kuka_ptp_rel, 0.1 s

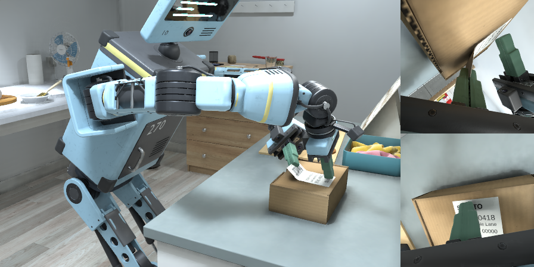R joints 134 27 -106 70 113 -65 44, 662 -130 92, 16 33 -93, -6 -94 -34, 0. L joints 122 21 -102 100 -141 20 -2, 570 -116 99, 43 -81 -40, 64 -4 76, 0. Torso joints 352. Base. Camera 780 -1100 447, -42 87 -27, 90 44 1

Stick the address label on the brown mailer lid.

R: PTP_REL {A1 -0.20, A2 0.00, A3 -0.02, A4 0.02, A5 -0.12, A6 0.18, A7 -0.01}
R: GRIP(3.7)
L: GRIP(0.0)
